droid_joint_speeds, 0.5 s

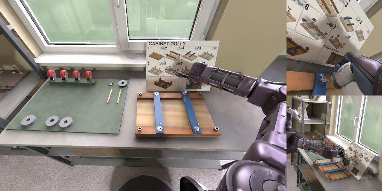R joints 72 70 -82 101 45 -76 84, 510 -394 94, 0 0 -100, 71 -71 0, 0, tips 21 39 69, 14 43 105, 5 37 64, -9 34 56, -19 32 53. Torso joints 581. Base. Head -15 49. Camera 126 -23 559, 63 -17 -75, -26 -97 0

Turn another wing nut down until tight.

[-0.08, 0.00, -0.02, -0.02, -0.06, 0.08, 0.05, 1.00, -0.004, -0.002, -0.003, 0.000, 0.000, 0.000, 0.000, 0.000, -0.003, 0.000, 0.000, 0.000, 0.001, 0.001, -0.004, 0.000, 0.000, 0.000, 0.000, 0.00, 0.00]
